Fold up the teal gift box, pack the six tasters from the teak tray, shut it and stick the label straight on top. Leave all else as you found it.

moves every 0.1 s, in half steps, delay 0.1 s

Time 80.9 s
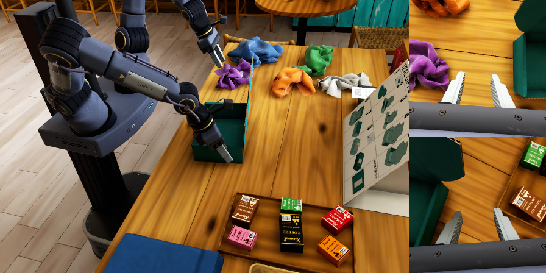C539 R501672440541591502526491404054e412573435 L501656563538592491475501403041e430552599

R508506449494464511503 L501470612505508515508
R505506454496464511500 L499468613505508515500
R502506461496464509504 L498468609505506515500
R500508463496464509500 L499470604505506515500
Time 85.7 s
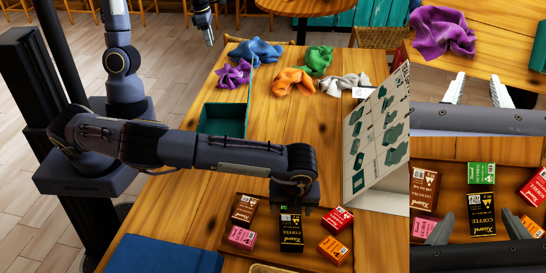C539 R538678391504597525599500487075e459605380 L492644581518598498487500401040e413553562

hold
hold
hold
R498522498
R498546494
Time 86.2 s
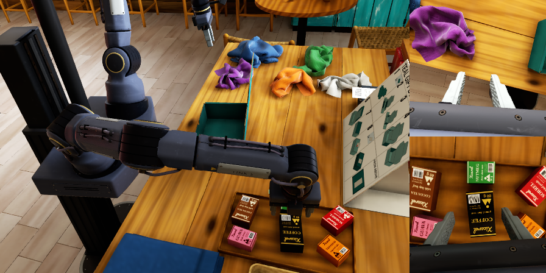C539 R538679390504597525599500487075e459606380 L492644581517598498487500401040e414553561

R496562490
R496560490
R496554494
R498542498
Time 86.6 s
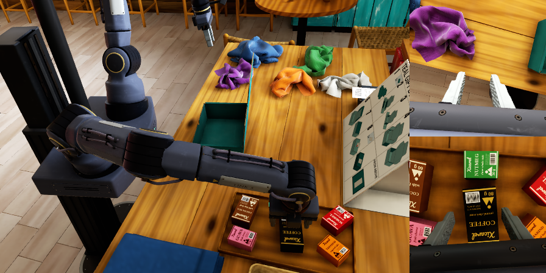C539 R538690389503597526599500487075e461612379 L492644581517598498487500401040e414553562

R500522500
hold
hold
R498498500500500500472
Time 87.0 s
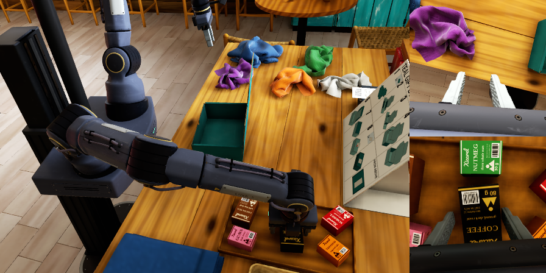C539 R538696388504597526599500487075e461615379 L492644581518598498487500401040e414553562

hold
R498498500
hold
hold
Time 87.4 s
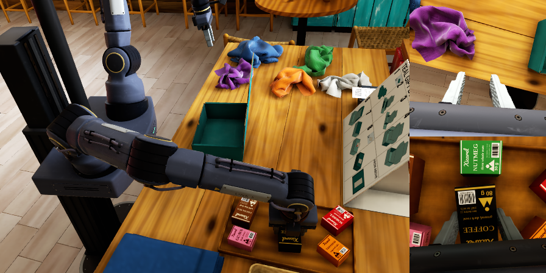C539 R538696388503597526599500487055e462615379 L492644581518598498487500401040e414553562

hold
R498494500
R498472498
R500444498
R500426500
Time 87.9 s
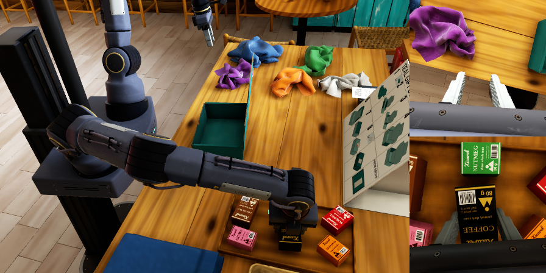C539 R538693388503597525599500487055e461614379 L492644581517598498487500401040e414553562

R498422502
R498448502
hold
hold
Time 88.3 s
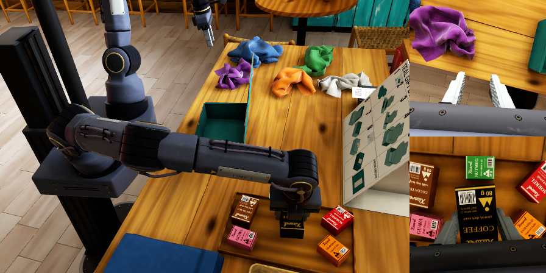C539 R538680388504597525599500487055e460607380 L492644581518598498487500401040e414552562

hold
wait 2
R496498500
hold
hold
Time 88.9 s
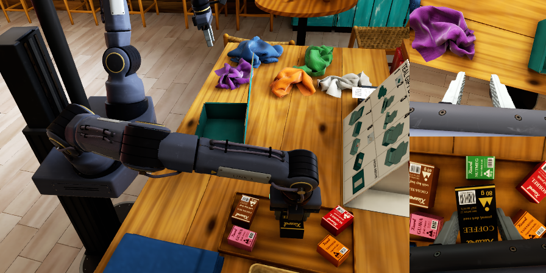C539 R538680388503597526599500487055e460607380 L492644581517598498487500401040e414553562

hold
R490472506500504500500
R480448516498510500500
R457454533496522502500
R437476551496530504500e446432489
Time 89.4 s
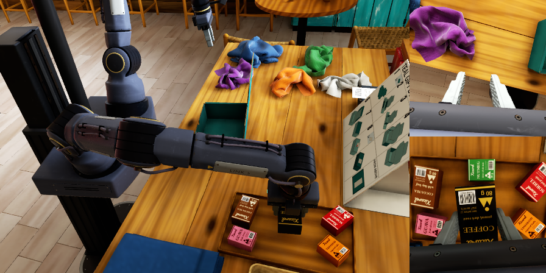C539 R536675389504597525599500483055e457601380 L492644581517598498487500401040e414553562

R425488560496536504500
R425490564498536504500
R427492564498536504500
R427492566496538502500
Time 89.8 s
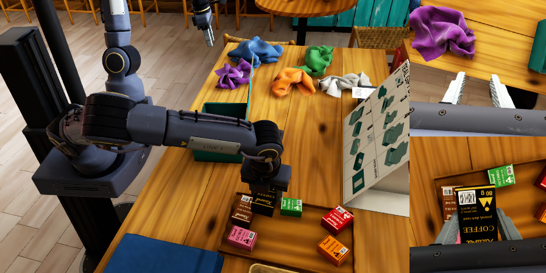C539 R522672401508598520592501460055e445586379 L492644581517598498487500401040e414552562

R427494564496538502500
R427494566498536502500
R429494564500536500500
R431492563500538500500
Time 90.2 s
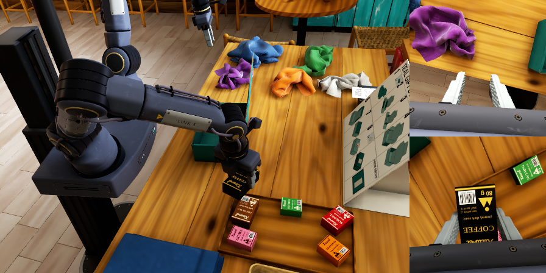C539 R507671415512598515578501437055e436573386 L492644581517598498487500401040e414552561

R441494565500538500500
R448494571500538498500
R460496571500536498500
R468498573500538498500
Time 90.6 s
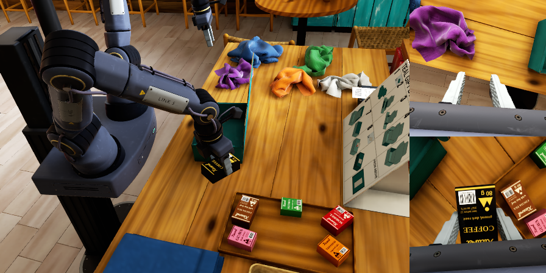C539 R495670429516598511557500418055e431564394 L492644581517598498487500401040e414552561

R482500576500538498500
R492498576500536498500
R500496578502536498500
R506496576502538496500
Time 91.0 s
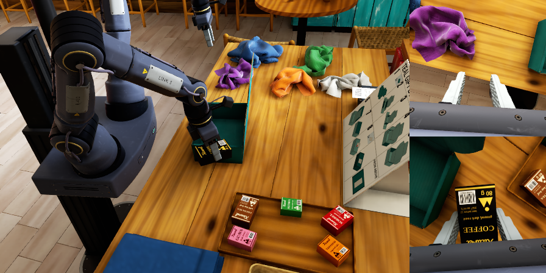C539 R491670445520598505533498406055e434560405 L492644581517598498487500401040e414552561

R514498578502538496500e539504561
R522500580502538496500e543508565
R534502581502538496500e544514573
R540508577502536494500e544520577
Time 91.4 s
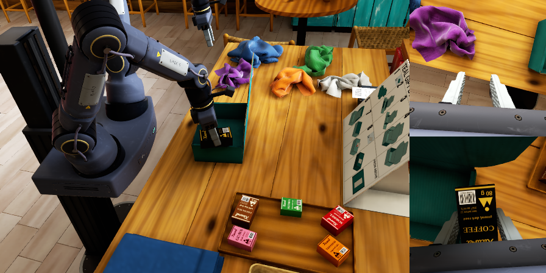C539 R494670462523597501506499400055e441560418 L492644581518598498487500401040e414552561

R535524563502528496500
R525536547500520496500
R511526524500512498500
R502508508
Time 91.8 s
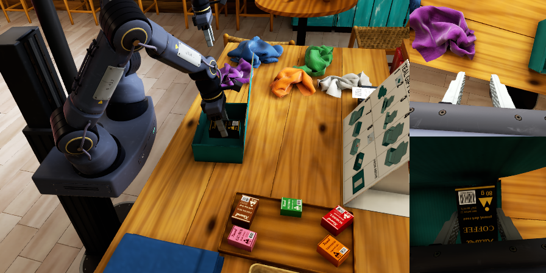C539 R501675476525597496485499401055e450565433 L492644581517598498487500401040e414552561

hold
hold
hold
hold
